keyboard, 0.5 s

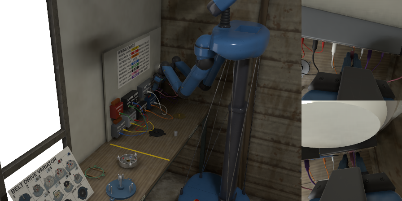R 114 1048 2748, -45 86 22, 43 0 90, 26. L 37 1046 2556, -35 92 16, 43 0 90, 10. Base. Camera 1256, 0 41 91, 100 -1 0

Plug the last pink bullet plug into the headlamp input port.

L> a4 w1 x10
